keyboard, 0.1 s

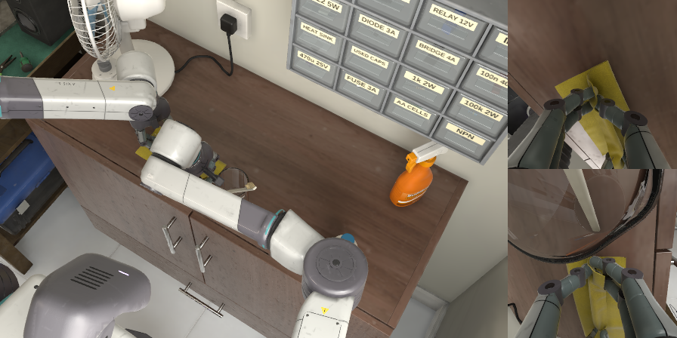R -100 1125 593, 17 96 22, -60 28 -75, 0, tips 0 -7 146, 12 4 147, -12 3 148. L -218 1122 681, 5 100 -5, 89 -2 45, 0, tips 0 8 146, 12 -4 148, -12 -5 147. Camera 1950, 1 88 48, 100 -1 0

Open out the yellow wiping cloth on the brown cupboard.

R> a1 s1
